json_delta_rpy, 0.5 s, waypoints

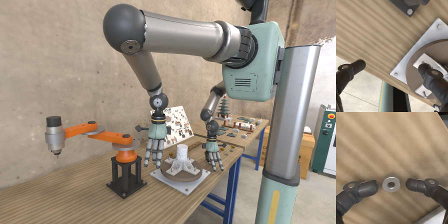R 233 -77 3, -7 6 -100, -77 64 9, 34, tips 0 -27 129, 23 101 130, 0 25 131, -23 102 129. L 304 330 180, 0 0 -100, 52 -85 0, 74, tips 0 47 145, 23 -101 131, 0 -45 146, -23 -101 131. Base. Camera -128 801 496, 62 -76 -19, -77 -64 4

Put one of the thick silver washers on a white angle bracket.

{"right": {"position": {"x": -0.1, "y": 1.1, "z": -0.5}, "grip": 0.15, "thumb": {"thumb_x": 0.0, "thumb_y": 7.5, "thumb_z": -1.8}, "index": {"index_x": 0.0, "index_y": -1.0, "index_z": 0.0}, "middle": {"middle_x": 0.0, "middle_y": -12.2, "middle_z": -2.8}, "ring": {"ring_x": 0.0, "ring_y": -1.0, "ring_z": 1.0}}, "left": {"position": {"x": 0.1, "y": 0.0, "z": -0.1}, "grip": 0.59, "thumb": {"thumb_x": 0.0, "thumb_y": 0.4, "thumb_z": 0.0}, "index": {"index_x": 0.0, "index_y": -3.0, "index_z": -2.9}, "middle": {"middle_x": 0.0, "middle_y": 0.5, "middle_z": 0.0}, "ring": {"ring_x": 0.0, "ring_y": -2.2, "ring_z": -2.1}}, "base": {"forward": 0.0, "left": -0.1, "turn_left": 0.0}}
